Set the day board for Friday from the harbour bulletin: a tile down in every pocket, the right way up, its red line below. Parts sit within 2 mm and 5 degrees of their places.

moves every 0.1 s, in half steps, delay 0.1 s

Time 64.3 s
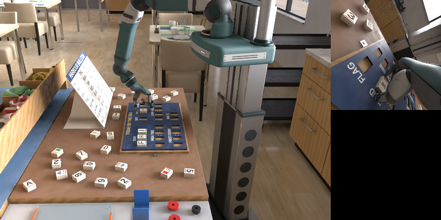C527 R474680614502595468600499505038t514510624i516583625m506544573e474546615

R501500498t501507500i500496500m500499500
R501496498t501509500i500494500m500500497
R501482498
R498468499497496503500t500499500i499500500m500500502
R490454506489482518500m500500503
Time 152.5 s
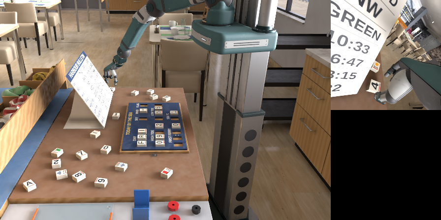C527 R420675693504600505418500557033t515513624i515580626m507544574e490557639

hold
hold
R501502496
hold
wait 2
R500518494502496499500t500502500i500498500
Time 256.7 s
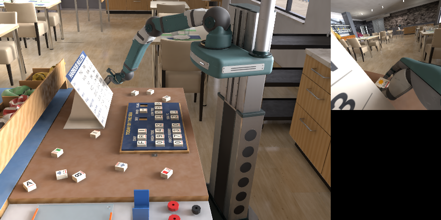C527 R403684693426566491488500599016t515524624i516568625m506544573e488580638

R495494503506480464500i500493499m500500497
R493494502510474457500m500500497
R494492500510472459500t501506499m500500497
R496480499505482474500
R504468499501494488500
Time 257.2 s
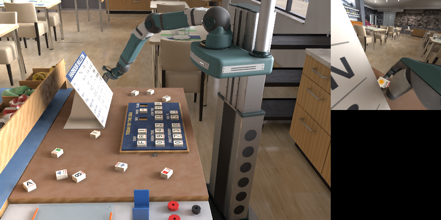C527 R403684693449585485471499596015t515526624i515567626m506544569e487576638

R537458500491502487500
R574454496483506479500
R595450479482502470500
R602452456483494466500
R588464423488486470500
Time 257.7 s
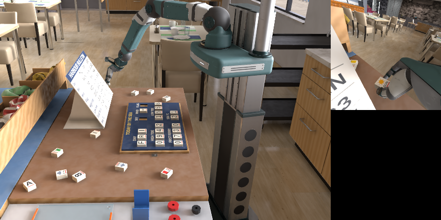C527 R419672690467591476471515595015t515526625i515567626m506544568e490549641

R575478399492480477500
R561494380497482489500
R553504372499486498500
R550510367500492506500
R550512367500498515500
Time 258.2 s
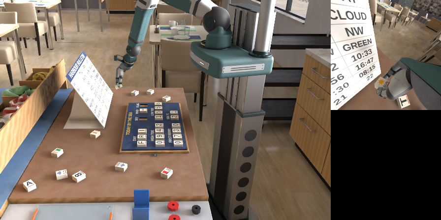C527 R437669662481593469460522589015t515526625i515567626m506544568e489533632

R548516366498504522500
R548520368495506526500
R550524369494506529500
R553524372495502534500
R553524372498492535500
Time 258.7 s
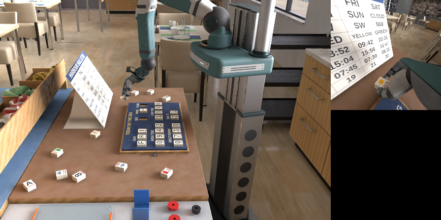C527 R450673629460586468459515590015t515526625i515567626m506544568e480539622

R552522375501484532500
R542520396505480526500
R530518423507480519500
R516518457506486510500
R505514481
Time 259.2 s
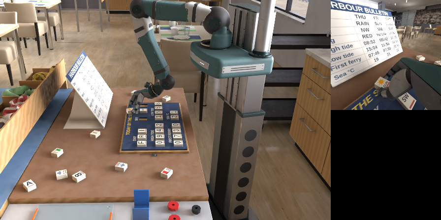C527 R460677605448578465446501584015t515526625i515567626m506544568e472557611

R500510494
R499504498
hold
hold
Rt500504499i500495499
R500500500t500501500i500498500
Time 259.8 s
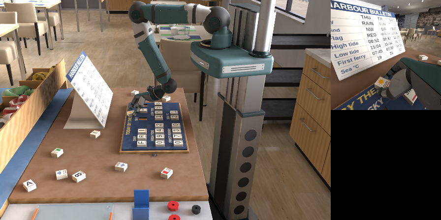C527 R460679602447577464444500583015t515525624i515567626m506544568e471560609

R500498500t500499500i500501500
R500494500t500497500i500503500
R500482500t500495500i500505500
R500470500502498499500t500489500i500511500m500500502
R496464499522482490500t500492500i500509500m500501503
R492464498541462480500m500500505
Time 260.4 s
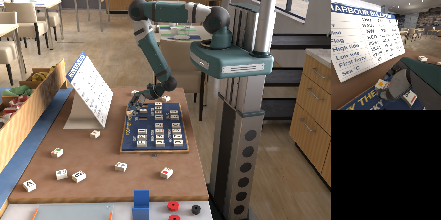C527 R460675602449578465442499582027t515517625i515576626m506544569e472553608

R491468495557444475500t500499500i500501500m500500505
R492478491562436472500
R493486490563430470500
R493492490562428472500
R493496490561426474500
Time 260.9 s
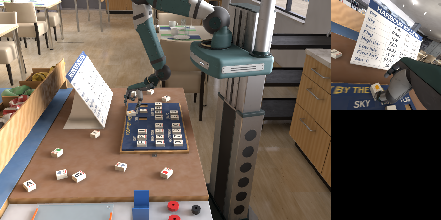C527 R460670602482598494407485535031t515515625i515579626m506544574e475536603

R494502490557428477500
R496508491545440480500
R498512491533456486500
R499508496517476492500
hold
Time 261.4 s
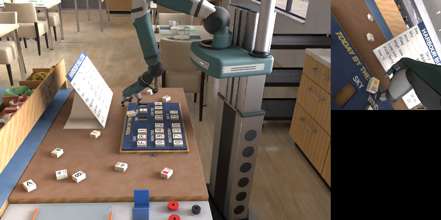C527 R459671602493595529402499479031t515515625i515579626m506544574e475533599

R500500500500498500500
hold
R500500500500500500500
hold
R500500500
hold
R501502498502498501500
R502510499510488503500
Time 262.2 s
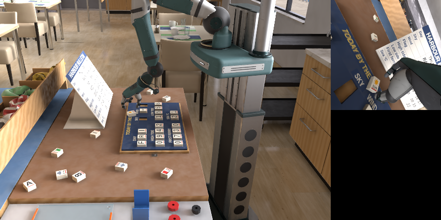C527 R459671602493595530403500478031t515515625i515579626m506544574e475533598

R503518497519478505500
R503522497515482504500
R501522498
R500524500
R500524500
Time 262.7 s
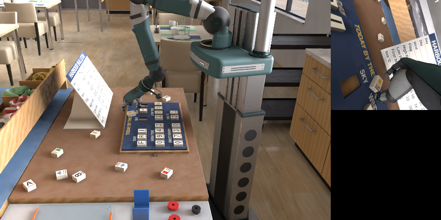C527 R459676602487592538406500467031t515515625i515579626m506544574e472541598

R501516498
hold
hold
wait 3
R498500499
hold
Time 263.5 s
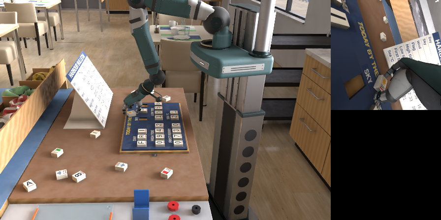C527 R459679601487592537406500467031t515515625i515579626m506544574e472543598

hold
hold
Rt500513500i500487500
hold
Rt500502499i500496499
Rt500505499i501494498m500500498
